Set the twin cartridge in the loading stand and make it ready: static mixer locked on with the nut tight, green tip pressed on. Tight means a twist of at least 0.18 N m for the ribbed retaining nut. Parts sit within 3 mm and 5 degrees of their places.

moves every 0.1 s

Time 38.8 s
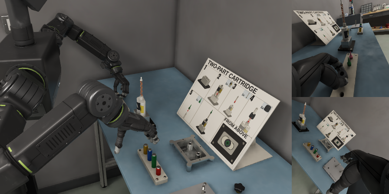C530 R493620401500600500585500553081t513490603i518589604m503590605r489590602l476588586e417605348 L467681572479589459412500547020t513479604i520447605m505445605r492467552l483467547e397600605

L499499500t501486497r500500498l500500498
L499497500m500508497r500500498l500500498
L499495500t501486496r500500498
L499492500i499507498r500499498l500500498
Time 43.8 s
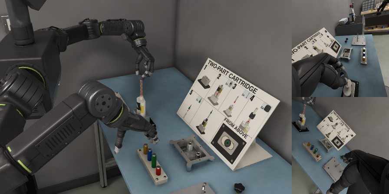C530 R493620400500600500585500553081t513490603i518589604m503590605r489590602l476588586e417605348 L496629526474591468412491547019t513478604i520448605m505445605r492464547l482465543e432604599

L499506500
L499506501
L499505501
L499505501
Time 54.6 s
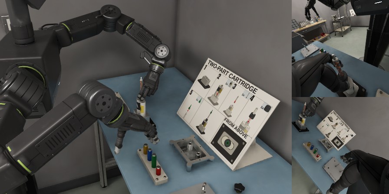C530 R493620400500600500585500553081t513490603i518589604m503590605r489590602l476588586e417604348 L496653526458590510507493599042t513488604i520434605m506433605r492466555l482468550e459585579

L499500502498478500500e482514521
L499500502498478500500e481515521
L499500503499479500500
L499500503499479500500
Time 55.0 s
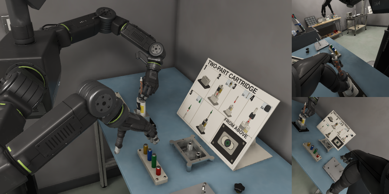C530 R493620400500600500585500553081t513490603i518589604m503590605r489590602l476588586e417604348 L496653526457590497481495598042t513488604i520434605m506433605r492466555l482468550e452589586

L499500502498479500500
L499500502498479500500
L499500502498479500500
L498499502498479500500
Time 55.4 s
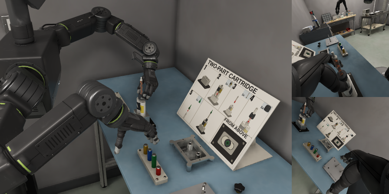C530 R493620400500600500585500553081t513490603i518589604m503590605r489590602l476588586e417604348 L496654526460590484456496590042t513488604i520434605m506433605r492466555l482468550e446590591

L498499502498479500500
L498499502499479500500
L498500502499479500500e481503511
L498500502499479499500
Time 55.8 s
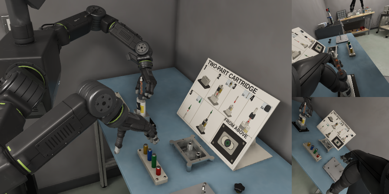C530 R493620400500600500585500553081t513490603i518589604m503590605r489590602l476588586e417604348 L496654527465590473434497575042t513488604i520434605m506433605r492466555l482468550e439589595

L498500502499479499500
L498499502499479499500
L498499502498479499500e484500508
L498499501498479499500e484502507
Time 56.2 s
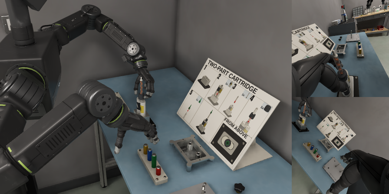C530 R493620400500600500585500553081t513490603i518589604m503590605r489590602l476588586e417605348 L496654527474590464417499556042t513488604i520434605m506433605r492466555l482468550e433589598

L497500502499479499500e485502507
L497500501499479499500e487502505
L498499500499479499500e489503505
L497500500499479500500
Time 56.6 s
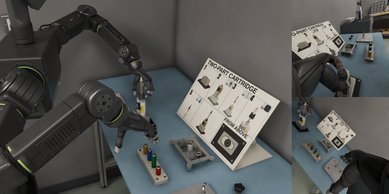C530 R493620400500600500585500553081t513490603i518589604m503590605r489590602l476588586e417605348 L495654527486589458406500533042t513488604i520434605m506433605r492466555l482468550e428590601

L498499500500479500500e490511504
Re502502500 L498500501500478500500
L498500501500478500500
L498498500500478499500
